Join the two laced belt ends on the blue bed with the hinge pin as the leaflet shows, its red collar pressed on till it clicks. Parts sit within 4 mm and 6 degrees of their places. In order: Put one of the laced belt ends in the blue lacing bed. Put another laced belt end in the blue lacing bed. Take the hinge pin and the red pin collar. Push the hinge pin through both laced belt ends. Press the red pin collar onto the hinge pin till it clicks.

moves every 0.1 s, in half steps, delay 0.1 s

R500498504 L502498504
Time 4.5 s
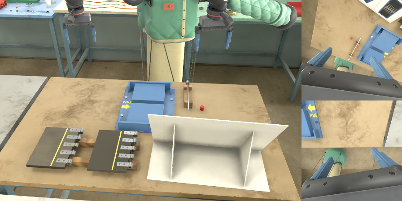C536 R419643570500600501401501487110e345587673 L560625514500600501401500486110e654617584

hold
R500498506e497518486
R500498506e493532486 L502496502
R500502508500502500500e491548482
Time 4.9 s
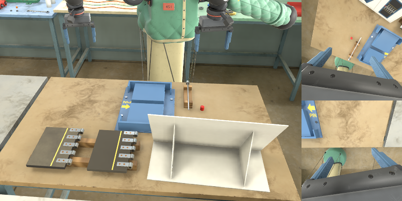C536 R419643570501600501401501487110e345588673 L560625514500600501401500486110e654617584

R500506508e489564480
R502506506500502498500e489576476
R504506504e491590468
R510506504e493600460
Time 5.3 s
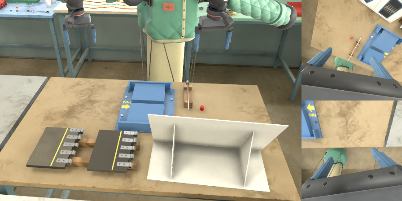C536 R419645571502600501401502488110e343597672 L560625514500600501401500486110e654617584

R514506501e496606452
R518504497e502604446
R520502495500498502500
R520500495
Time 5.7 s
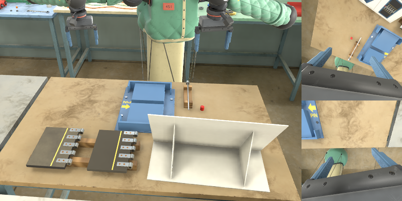C536 R422647570502600501401502488110e342613666 L560625514500600501401500486110e654616584

R520498497
R516498499
R510496500500498502500
R506496502
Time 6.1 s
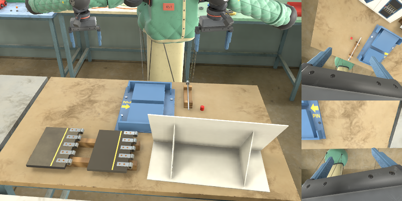C536 R425647569501600501401501487110e343624659 L560625514500600501401500486110e654617584

hold
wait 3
R500494504
R502494506
R502494506
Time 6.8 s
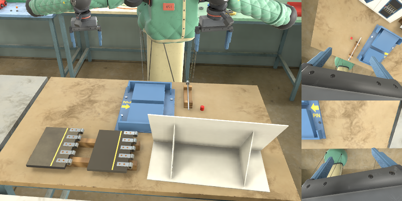C536 R426647568500600501401501487110e344627657 L560625514500600501401500486110e654617584

hold
hold
hold
B503496500
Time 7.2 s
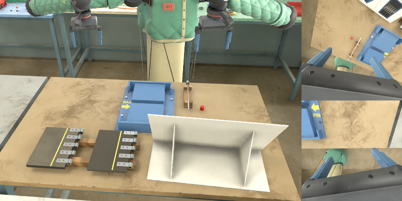C536 R426646569500600501401501487110e344627657 L560625514500600501401500486110e654617584

B509488500
B516479500
R494504496 B521470499
B526464499
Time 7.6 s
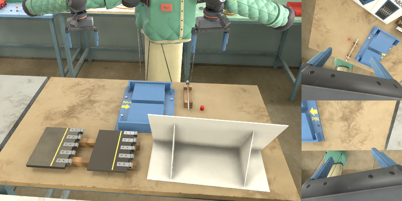C536 R420646563500600501401500487110e339627653 L554625508500600500401500486110e649617580

B529461500
R504494508498500500500 B529460499
B526464499
B522471499
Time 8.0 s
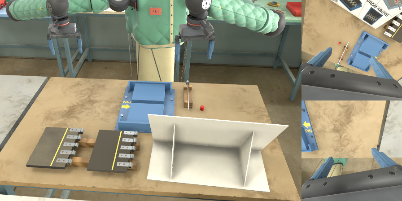C536 R404647549501600501401501487110e325626640 L538626493500600501401500486110e634617566

B515480500
B507490500
R504492506
hold
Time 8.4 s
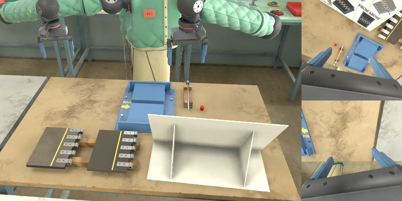C536 R398647543501600501401501487110e317626632 L532625488500600501401500486110e628617559

hold
hold
R503508482500510500496 L498500498
R515512465498520502487e526578433
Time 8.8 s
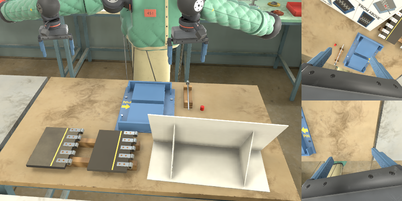C536 R398646543500600501401500488110e316626632 L532625488500600501401500486110e626617558

R526518445496530504500
R533520429494540506491
R535526421492548506500e552574402
R535530413492552506490e545532414
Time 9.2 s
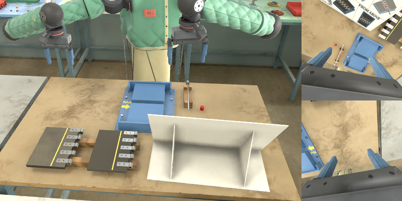C536 R404651529498600498401498513088e323643616 L533625488500600501401500486110e627616558

R533532411492552506500e541504420
R535532409492552506490e541494420
R537534411490552506500e541488422
R537534411490552504490e543482424
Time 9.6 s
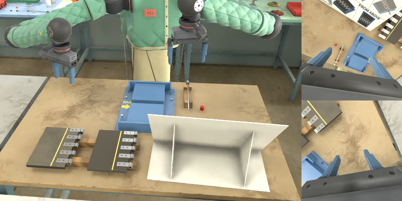C536 R411659509491600496414495551068e332646599 L533625488500600501401500486110e627616558

R537534409492554504500e547476422
R537532409492554506490e553476422
R535530411490552506500e559490424
R535530413490552506491e563490424
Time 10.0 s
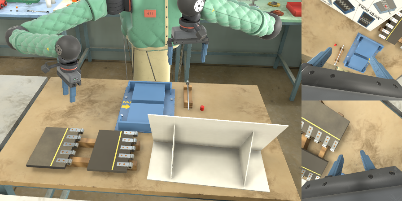C536 R419667488485599495441495581048e341640583 L533625488500600501401500486110e627616558

R537532417492550504500e569500425
R537532417492550504492e575514427
R535538419492548506500
R531542419492546506500
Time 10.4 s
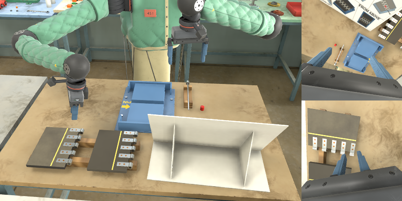C536 R426675469479598498476497597031e355639568 L533625488500600501401500486110e627616558

R521542429494540504500
R514548439496534504500
R508542456496524504500
R503528474496514502503
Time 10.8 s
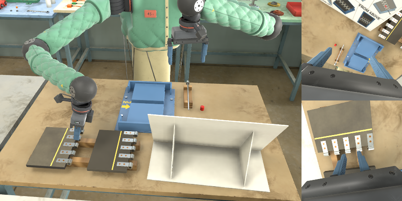C536 R431685453475597502504499600031e369644556 L533625488500600501401500486110e627616558

R500514488498508500500
R500504498
R502498502500500500495
hold
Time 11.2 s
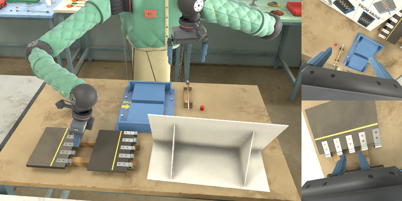C536 R431688451475597502509500600034e373646554 L533625488500600501401500486110e627616558

hold
hold
hold
hold
R498512506498500502500e510504496
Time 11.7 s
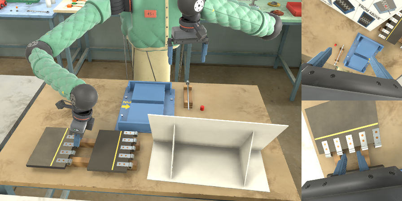C536 R431688451475597502509500600029e373646554 L533625488500600501401500486110e627616558

R494528508
R492534506
R492532504
R490522504
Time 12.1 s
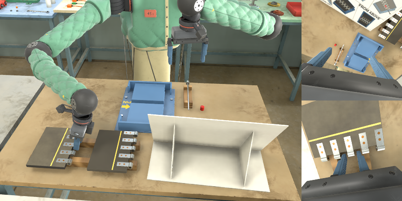C536 R429695451474597502509501600029e372648555 L533625488500600501401500486110e627616558

R488512506
R492504506
R496500504500500500470
hold
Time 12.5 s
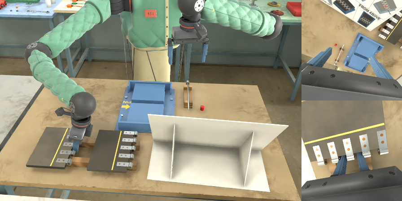C536 R428698452475597501508501600030e371649557 L533625488500600501401500486110e627616558

R498498502
hold
hold
R498492502
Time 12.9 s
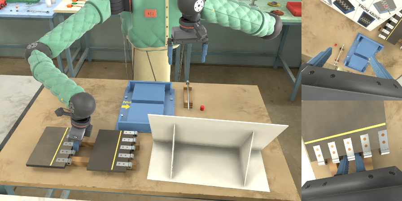C536 R428698452475597502509500600018e371649557 L533625488500600501401500486110e627616558

R498488502
R498484502
R500482502
R502480502
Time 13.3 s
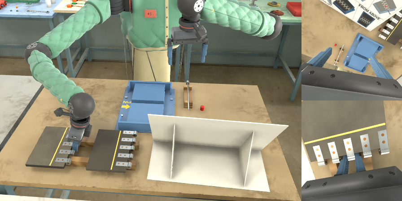C536 R427698452475597503509499600018e371649557 L532625488500600501401500486110e627616558

hold
hold
hold
hold
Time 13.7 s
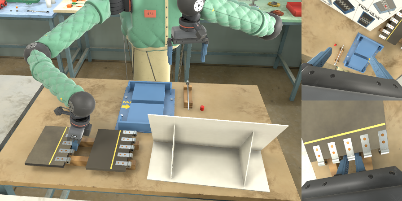C536 R427697452474597502509500600018e370649557 L533625488500600501401500486110e627616558

hold
hold
hold
hold
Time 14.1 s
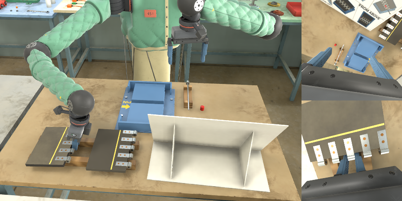C536 R427696452476597501509501600018e370649557 L533625488500600501401500486110e627616558

hold
R502478502498500492500 L500500502500496500496e492498496
R502460502497500482500 L500502500500490502489e492492496
R496440500497500470500e488494506 L498506498502484502500e496480498
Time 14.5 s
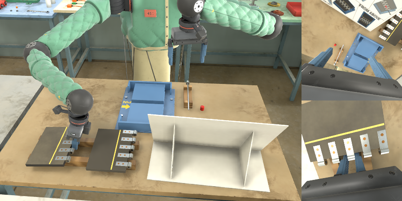C536 R428694452480598501509501600018e369648557 L532626488500600501401500484099e627616558

R492426500497498464500 L496510496504480504490e496474500
R482414499495500462500 L496510492504476504500e494468500
R478410501497500466500 L498518490504472504489e492476498
R476406503499500472500 L496520488504468506500e492478498
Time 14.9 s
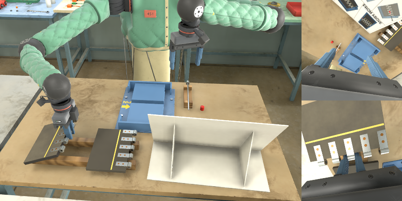C536 R425680451508600498509501600018e362647562 L531629486498600504405499468079e628609559

R478404505497500474500 L496520488504466506489e490480496
R482410511499496476500 L496520488504468506500e484498493
R493408520499488476500 L494518488504468506488
R530436543501470486500 L494520488504466506500
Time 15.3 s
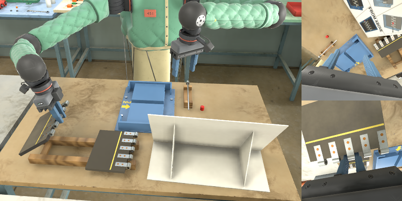C536 R421661453529596498506500600018e357643566 L530634483493600506416497446057e629604560

R563460566502454494500 L493518486504466506490
R587484577502446500500 L494518488504468504500
R589492579500446504500e525504479 L494520488504468504489
R591494577500446504500e523482477 L492518488504468506500
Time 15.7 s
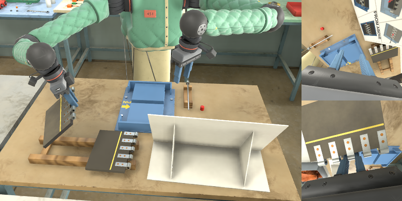C536 R434654466533594510473499596018e358644566 L528639480488599507432497427035e628608559

R589492575500444504500e523464473 L492518488504468506490
R587492573500444504500e525456471 L492518488502470504500
R587494575500446506500e533458467 L492520488504470504491
R585494573500446506500e537458465 L492518488504472504500
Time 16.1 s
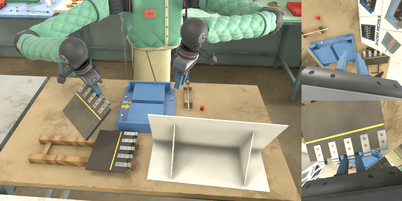C536 R453654482525594523436498577018e360637563 L526643476483598507452498412015e626611558

R585496573500446504500e539460465 L494520488502472504493
R585496573500446504500e545456462 L493522486502472506500
R583494569500448504500e549454462 L491518486502472506494
R578496565500452504500e551452462 L490526488504474504500
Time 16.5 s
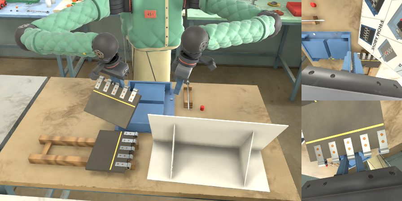C536 R471655497512594532411495546018e366627557 L524649473478597506472499404000e625614558

R574502561498456502500e553460464 L488530488502476504500e478520489
R566508554498464502500e549484468 L487534486500480504500e475526487
R560514550498472502500e551502468 L487530486500484502500
R550514540498480502500 L490524490500490502500
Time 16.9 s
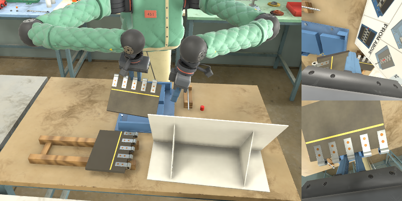C536 R486657509500594535402494517018e374619551 L521656470475597503488500401000e624617557

R537514529498486500500 L492514494500494502500
R521508517 L496508500
hold
hold
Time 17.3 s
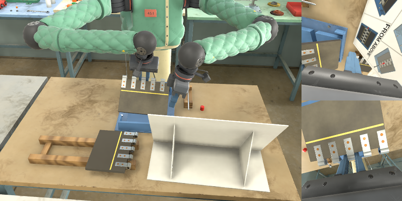C536 R493660514497594535401494509018e380621547 L519659468474596503492501400000e622619556

R500492502496500500500
hold
hold
hold
R504494500 L502494504
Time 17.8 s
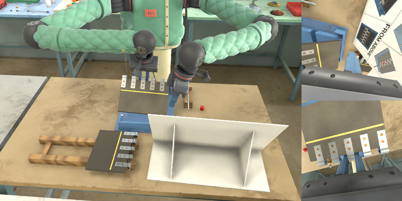C536 R492660514497594534401494509018e380620547 L519659468474596503492501400000e622619556

hold
R502494500496500500500 L502494504
hold
hold
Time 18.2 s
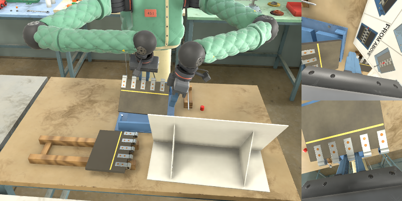C536 R493660514497594534401494509018e380620547 L519659468474596503492501400000e622619556

hold
R504508504504500500500
R506522504510502500500
R508528502510502500500
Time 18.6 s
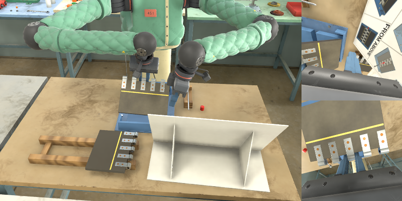C536 R493662514497593536401494509018e380621547 L519659468474596503492501400000e622619556

R508524500508500500500
R510514500500500500500
R510508500494500498500
R502508506488500494500
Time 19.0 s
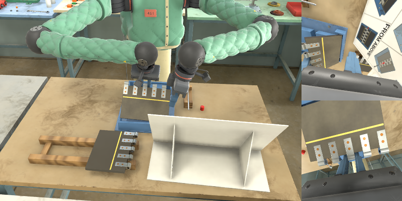C536 R494668514498591541401494509018e382625546 L519659468474596503492501400000e622619556

R496516510482498493500
R497528516476498493500
R499538518472498495500e480512513
R501548520468498499500e480514513
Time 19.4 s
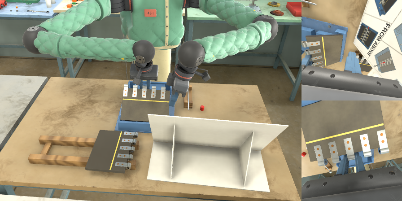C536 R493673516502596527400500509018e377627549 L519659469474597503492501400000e622619556

R503554522468500503500e488518508
R503558520468500503500e494522506
R503560514470500503500e496524504
R502552508472498503500e500522502
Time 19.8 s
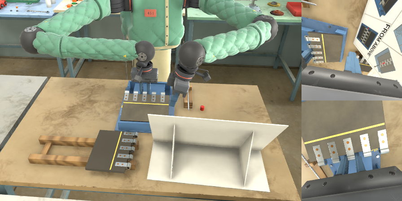C536 R494686520500600501400500509018e372629552 L519659469474596503492501400000e622619556

R504542506476498503500e502522500
R504532504482500501500e504518500
R502522502488500500500
R502508502
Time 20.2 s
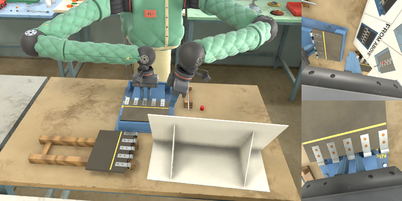C536 R494695521499599483400501509018e371633553 L519659468474596503492501400000e622619556

hold
hold
R500494502498500500500
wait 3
R502496502500500500514
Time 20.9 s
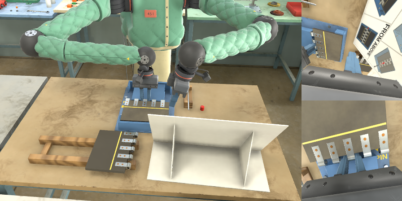C536 R494696521499598481400501509018e371633553 L519659468474596503492501400000e622619556

R502498502500500500511
hold
hold
R502496504
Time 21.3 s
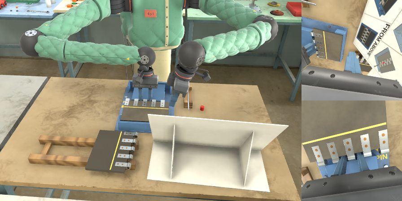C536 R494696521499598482400501509029e371633554 L519659468474596503492501400000e622619556

R502482506502500500500
R504464506504498502497
R502436498502490502500
R497414482502480500495
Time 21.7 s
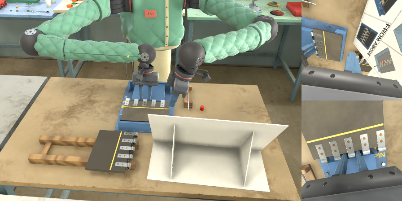C536 R494691521499599483400500507026e371632553 L519659468474596503492501400000e622619556

R484418449504468500500e492462504
R475440417504456502497e494470502 Le486508495
R468466395504452504500e502486498
R466488385504452504497e512502492
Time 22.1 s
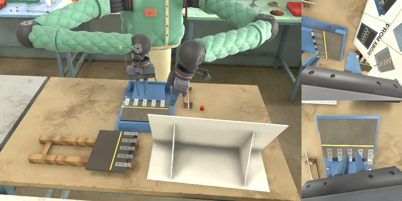C536 R489676507502599486402499480018e369623554 L519659469474597503492500400000e622618556

R466494381504454504500e520502487
R462500381504452504496e525506483
R461496379502452504500e531502479
R464500381502452504500e543510472 L500502506
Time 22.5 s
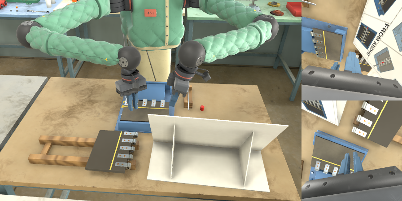C536 R481676481504600492415499447011e370622553 L519658468474596503492501400000e622618556

R465496379502452504500e553506466 L486502505
R466494381502454504496e563502464 L464506505
R459500379502454504500e571506459 L436528512500502500500
R462496381502452504495 L414528513
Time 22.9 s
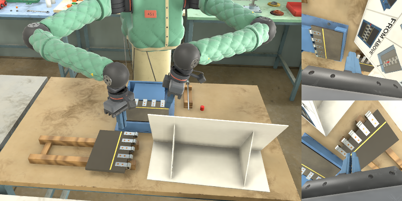C536 R472676454504600497439500421004e379623548 L513661469474596503492501400000e620620555

R464502387502454506500 L399544522500502500500
R466502389500456506500 L389538522498502500500e411528471
R470512401500460504500 L389542520498502500500e407526473
R473518413500464504500 L394540514500502500500e403526478
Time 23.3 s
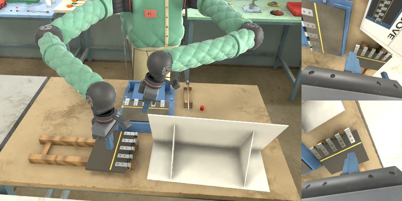C536 R463677429502600500469501405000e394621540 L491670473474597503490501401000e606624550

R479524433498472504500 L402538514500502502500e405532480
R486516456496482504500 L414532513e417524485
R493514480498490504500 L432530515498502500500e430528491
L454516510e446524494
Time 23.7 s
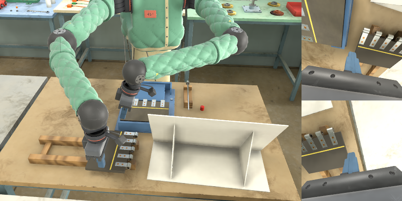C536 R458682416501600501487501401000e409623534 L470680475474596504488501401000e589628547

L478508507e462518495
R502498504 L494504504
L502496502
hold
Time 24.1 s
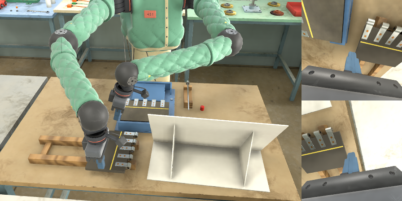C536 R458682415500600501488501401000e411623534 L465682476474597503488500401000e584629546

hold
hold
R502512506 L502512502
R504528510 L506530504
R506544510498502500500 L508546504
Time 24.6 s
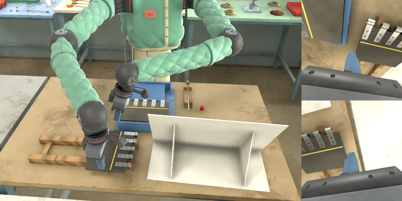C536 R458683415500600501488501401000e411624534 L465683476474597503488500401000e584630546

R506550510 L508552502
R504546510 L504550500e480534501
R504538510 L502542498
R505524514 L500522492
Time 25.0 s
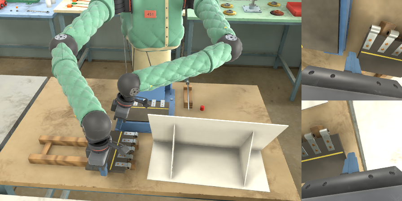C536 R459694417500600500487500401000e409630535 L467694476474597504488500401000e585636547

R505508520 L499510486
R503498522e514508495 L499500486
R503496520e516506495 L500498488
R505494516 L502494488
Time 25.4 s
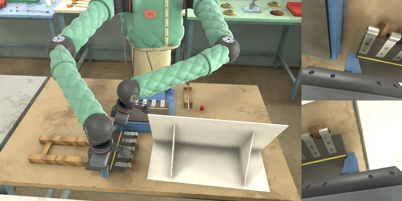C536 R460698419500600499487499401000e406631536 L466698473474597504488501401000e582638547

R505492514 L504492490498498500500
R507488514 L504488490
R507484514 L504484490
L502482490
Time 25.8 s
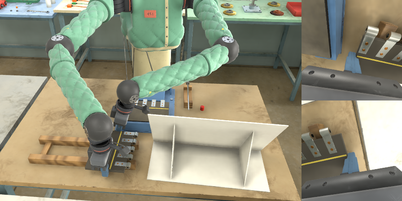C536 R460697420500600498486498401000e405630536 L466698473474597505488502401000e582638547

R505490514
hold
hold
R507476514 L506470490
